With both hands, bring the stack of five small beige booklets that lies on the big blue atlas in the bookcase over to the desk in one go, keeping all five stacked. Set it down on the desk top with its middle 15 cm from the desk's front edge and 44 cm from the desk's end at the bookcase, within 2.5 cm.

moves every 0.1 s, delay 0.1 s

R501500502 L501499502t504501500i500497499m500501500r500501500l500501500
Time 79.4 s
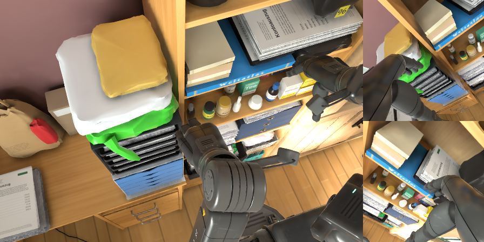C567 R566665334500600500468500595096t515488623i521606624m504606625r487607622l472604602e627674307 L511666299500600500532500405096t515512623i521394624m504394625r487393622l472396602e505680234

Lt519502499i502491496m500515501r500510501l500511505
Lt519502499i502493497m500518501r499518503l497515507
Lt519501498i503493497m499514502r497518502l496516506
Lt519500496i502493496m499517498r497518501l497516504
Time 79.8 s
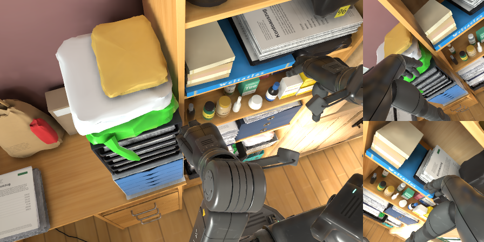C567 R566665334500600500468500595096t515488623i521606624m504606625r487607622l472604602e627674307 L511666299500600500532500405096t532514622i523389622m504409626r487406624l470407608e505680234

Lt519500496i501493497m500517498r499518499l498516503
Lt516500496i501493496m501517497r501517498l500516502
Lt514499495i501493496m501516495r502517497l503515500
Lt517498493i501493495m501516494r502516496l505514499
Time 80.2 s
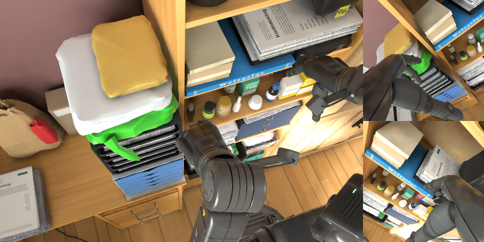C567 R566665334500600500468500595096t515488623i521606624m504606625r487607622l472604602e627674307 L511666299500600500532500405093t556513617i525380618m504430623r486430622l468430612e505680234

Lt517498492i500492494m501515493r502516495l505514498
Lt515498493i500491494m501514492r502515493l505514497
Lt514498492i501489491m500513491r502514492l505513496
Lt514497492i501490492m500513491r502514491l505513495
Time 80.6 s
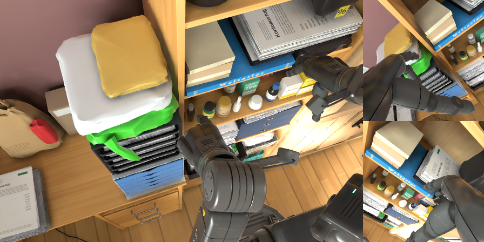C567 R566665334500600500468500595096t515488623i521606624m504606625r487607622l472604602e627674307 L511666299500600500532500405087t576511607i525369610m505449613r488450614l475448608e505680234

Lt514496490m500512490r502513491l505512494
Lt513496490i501494494m500511489r501512490l505512493
Lt513496489i501495494m500510488r501511489l505511492
L502499503t510496490i501495494m500509488r501510489l504510492
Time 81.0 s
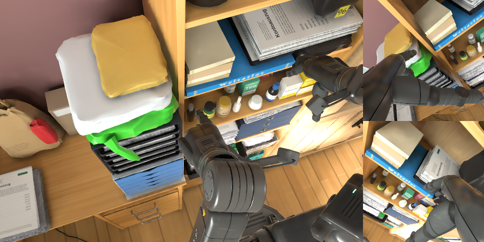C567 R566665334500600500468500595096t515488623i521606624m504606625r487607622l472604602e627674307 L511666299500600500532500405079t591507597i526363605m505462602r490464604l480461601e505680234

L502499504t510495489m500508488r501509488l504507493
Lt510494489i500495494m500506488r501508488l503504494
Li500495494m500503490r501505489l503502495
Lt506497492i500495494m500501493r501503491l503501496
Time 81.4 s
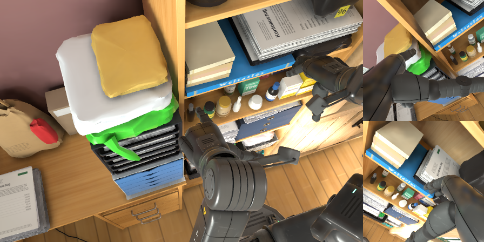C567 R566665334500600500468500595096t515488623i521606624m504606625r487607622l472604602e627674307 L511665300500600500532500405069t605500583i526361602m505472586r491475590l481471592e506680234

Lt508495488i501495494m500499494r500501493l503501496
Rt514498499i501509496m500492500r500494500l500495503 Lt508495488i501495494m500498495r500500494l503501496
Rt519498499i502508497m500482501r500485502l499488506 Li501495494m500498495r500500494l503500496
Rt518499499i503507497m499482501r498482503l496485507 Li500497496m500498495r500499494l503500496
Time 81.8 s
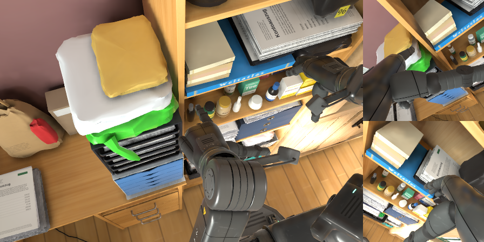C567 R566665334500600500468500595096t522487623i521609623m504602625r488603622l472602604e627674307 L511665300500600500532500405067t613495570i527356597m505471578r492476581l482473587e506680234

Rt514499498i502507497m498487502r496482501l496484506 Li500499499m500498495r500499495l503500496
Rt517500496i501507496m500483497r498482500l498484504 Li500501501m500497496r499499495l502500496
Rt517500496i501507496m501483497r500483499l499484503 Li500502502m500497496r499498495l502500496
Rt514500496i501507496m502483496r502483497l501484502 Lm500497496r499498495l502500496
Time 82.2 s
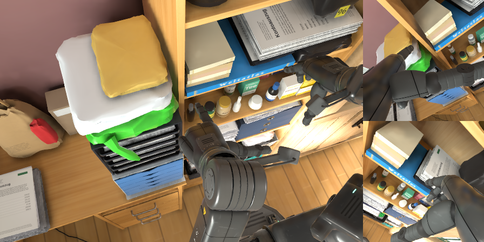C567 R566665334500600500468500595096t544486620i524616620m503580625r485580624l468581611e627674307 L511665300500600500532500405067t614494568i527355595m505468572r492475575l483473582e506680234

Rt513501496m501484495r502484496l503485500 Li500501501m500497496r500498495l502500496
Rt515501495i501507496m501485494r502484495l505486499 Lm500497496r500498496l502499496
Rt515502494i500506496m500485493r502485494l506486498 Lm500497496r499498496l502499496
Rt515502493i500506496m500486492r502485493l506486497 Lm500497497r499497496l502499496
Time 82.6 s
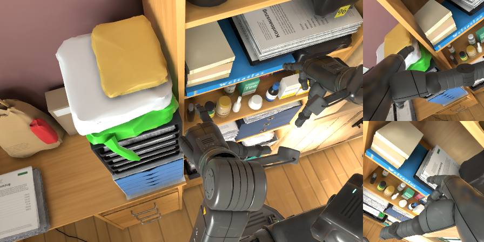C567 R566665334500600500468500595089t562487614i525624615m505559619r487559619l471562612e627674307 L511665300500600500532500405069t614494568i527356597m505464567r492472569l483473577e506680234

Rt516503491i500506495m500487491r502486492l505487496 Lm500497497r499497496l501499496
Rt515503491i501506495m501488490r502487491l505487495 Lr499497496l501499496
Rt515504490i501506495m501489489r502488490l505487494 Lr499497496l501499496
Rt513504490m500490489r502489489l505488493 Lr499497497l501499496
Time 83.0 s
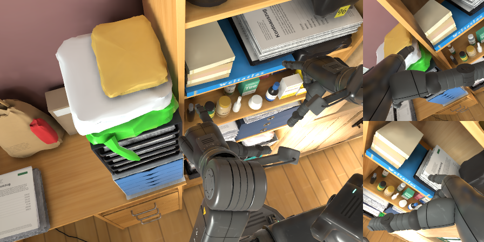C567 R566665334500600500468500595080t582490604i525629612m505543608r489541609l478545607e627674307 L511665300500600500532500405071t614494568i527357597m505460564r491468563l483472572e506680234

Rt513505489i501506495m500491488r501490489l504492494 Lr500497497l501499496
R502499503t512505489i501506495m500492488r501491488l503495495 Lr500496497l501499496
R502499504t509504491i500506494m500493487r501492488l503497496 Ll501499496
Rt508504491i500505494m500495488r501493488l503497496 Ll500498496
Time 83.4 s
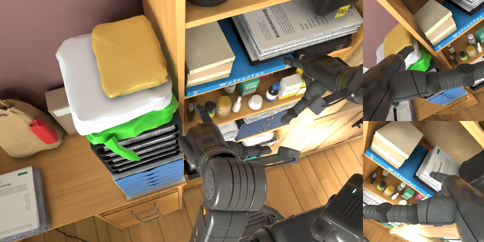C567 R566665335500600500468500595071t599497589i526636606m505530590r491528593l481533599e627674307 L511665300500600500532500405071t614494568i527357597m505460564r491463559l482471567e506680234

Rt509504489i500505494m500498491r501495489l503498496 Ll500498496
Rt507504491i501505494m500500493r500498492l503498496 Ll500498496
Rt507504491i501505494m500501495r500499493l503499496 Ll500498496
R503500502500500501500t507505488i501505494m500502495r500500494l502499496 L498498500501498503500
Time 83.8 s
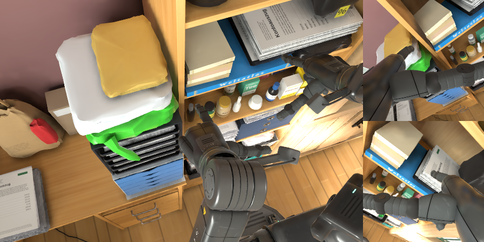C567 R566665335500600500468500595067t608501579i526638603m505528580r492524582l482530594e627674307 L511665300500600500532500405071t614494568i527357597m505460564r490462559l481469563e506680234

R508500502499500502500i501505494m500502495r500501494l502499496 L492497497504495508500l500498497
R513499502498501504500t504503494i501505494m500502496r500501495l502499496 L485494492508491515500l500498497
R515499502497501506500i500505494m500503496r499502495l503499496 L479490488512488522500l500498497
R513499501497501508500i500505494m500503496r499502495l503499496 L476485484514487527500l500497497
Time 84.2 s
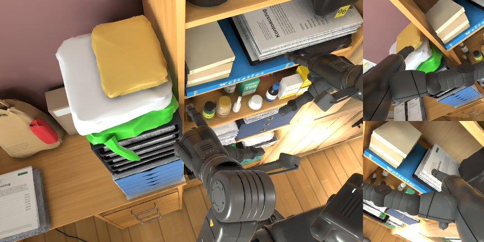C567 R569665335496600499469500595065t614506568i527641600m505531575r492525576l482528589e632674309 L506664298486599507539512409071t614494568i527357597m505460564r490462559l481467559e506681231

R509499501497502509500i500505494m500503496r499502495l502500496 L475481482514487528500l499497497
R506499502497502509500m500503496r500502496l502500496 L477478481514488529500
R503499503496502509500i500501498m500503496r500502496l502500496 L480475482514490529500l499498498
R501498503496501509500m500503496r500503496l502500496 L484473482513491530500e494515479
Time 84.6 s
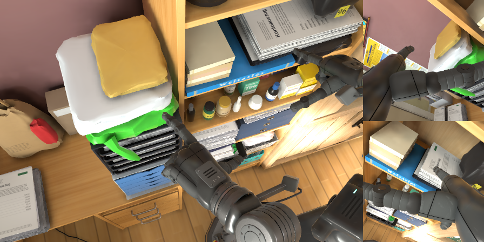C567 R571665335483598494471500596070t614506568i527646594m505536568r492528569l483527583e642673313 L494654289443580521542550424071t614494568i527357597m505460564r490462559l479463555e507686216

R500498503496502510500i500498502m500503497r499503496l502500496 L489470481513492531500e489516485
R499499502496502509500m500504497r499503496l501500496 L494468480513493531500e489516486
R499499502496502509500r499503496l501500496 L499465480512494531500e492515485
R498498502497501509500r500503496l501500496 L503464481512494532500
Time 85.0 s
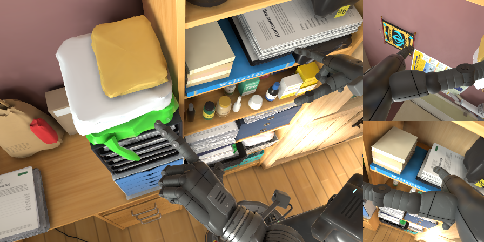C567 R570664335470595490474502596071t614506568i527644596m505540564r491532564l483527579e647674316 L489640280414544525521576439071t614494568i527357597m505460564r490462559l479462555e503692210

R498498502497501510500r500503497l501500496 L507464482511494532500
R496498502497502509500r500503497l501501496 L511463483510495532500
R496498503496502509500r499503497l501501496 L513463484509495532500
R494498503496501509500l501501496 L515464485509495532500
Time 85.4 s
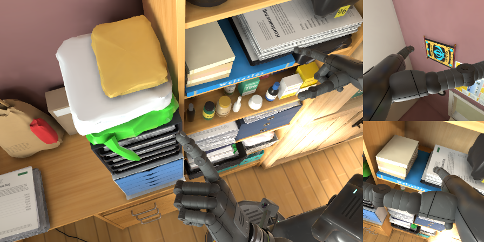C567 R568663334458590487476503597071t614506568i527644596m505540564r491536559l483527574e651675319 L492624272402499521488586451071t614494568i527357597m505460564r490462559l479462555e501698206

R494498503496501509500l501501496 L517464487508496533500
R494498502497502509500l501501496 L521466491508496534500
R494498502497502509500l501501496 L524470493507497534500
R493497502497502510500l500501496 L528474494506497534500
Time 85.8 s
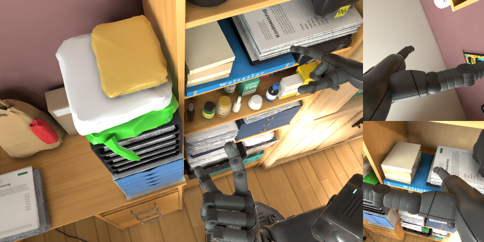C567 R565663334447583484477504597071t614506568i527644596m505541564r490537558l483528569e654676321 L501609267412454513453578459071t614494568i527357597m505460564r490462559l479462555e495702206

R493497502496501510500l500501496 L530479493506497534500
R492497502496501509500l500502496 L530486493506496534500
R492498502496502509500l500502496 L528492491506495534500
R491498502497502509500l500502496 L525499490506493533500
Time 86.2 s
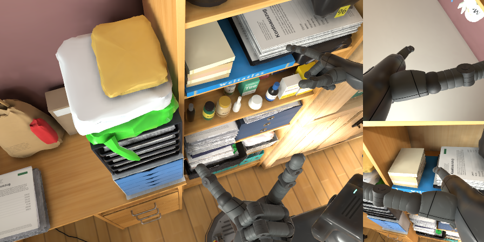C567 R561661334438576481478506597071t614506568i527644596m505541564r490537558l482530565e655677323 L512602263438422505427555460071t614494568i527357597m505460564r490462559l479462555e489706209

R492498502497502509500l500502496 L521506488507491532500
R492497502497501509500l500502497 L516513489506487531500
R491497502496501510500l500502497 L510519492506483529500
R491497502496502510500l500503497e504501500 L504524496505480527500
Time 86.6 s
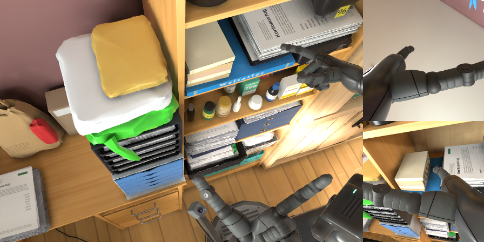C567 R557660334428567480480508598071t614506568i527644596m505541564r490537558l481532560e657678325 L522605257477403492416524451071t614494568i527357597m505460564r490462559l479462555e479716215

R491497503497502509500l500503497 L499527501504478524500
R491497503497502509500l500503497 L494528505502474522500
R490497502497502509500l500503497 L491529510501472520500
R490497502496502509500l500503497 L491529517499471518500
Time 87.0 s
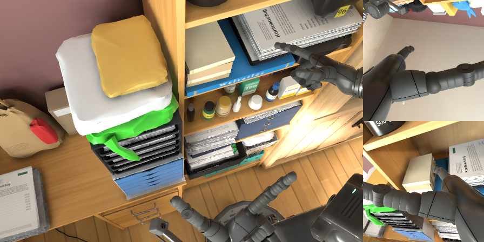C567 R552658335419554479481510598071t614506568i527644596m505541564r490537558l479536556e658679325 L521617258518402487436499423071t614494568i527357597m505460564r490462559l479462555e468732226

R490497502496502509500 L491528524497471517500
R491497503497502510500 L491525533494471516500
R491497503497501510500 L491523542492472516500
R490497503496501509500 L492520551490472516500
